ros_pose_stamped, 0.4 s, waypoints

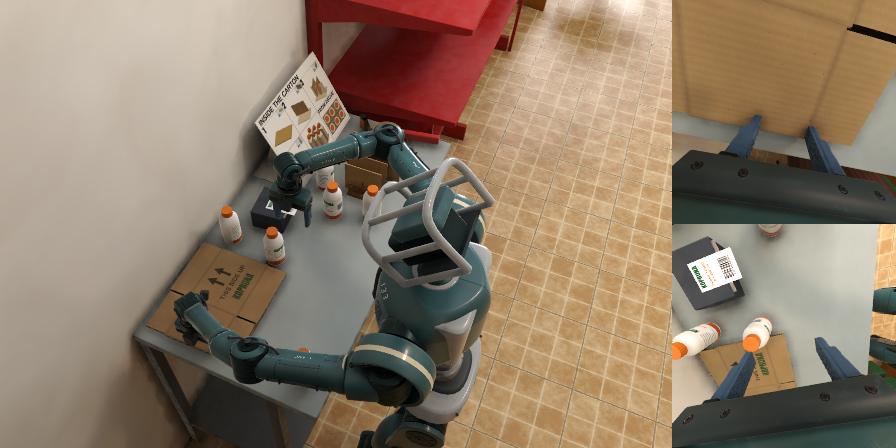R 485 -202 1091, 0 0 -100, -100 1 0, 83. L 608 166 880, 0 0 -100, -100 2 0, 61. Base. Camera -73 765 2432, 25 -58 -78, -92 -39 -1
right_pose: {position: {x: 0.4850, y: -0.2016, z: 1.0907}, orientation: {x: 0.704, y: -0.710, z: 0.001, w: 0.000}}
right_gripper: {position: 0.0827}
left_pose: {position: {x: 0.6077, y: 0.1663, z: 0.8800}, orientation: {x: -0.701, y: 0.714, z: -0.001, w: 0.000}}
left_gripper: {position: 0.0606}
base: {forward: 0.0000, left: 0.0000, turn_left: 0.000}

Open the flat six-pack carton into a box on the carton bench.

right_pose: {position: {x: 0.4853, y: -0.2015, z: 1.0904}, orientation: {x: 0.704, y: -0.710, z: 0.001, w: 0.001}}
left_pose: {position: {x: 0.6019, y: 0.1740, z: 0.8759}, orientation: {x: -0.700, y: 0.714, z: 0.000, w: 0.000}}
left_gripper: {position: 0.0609}
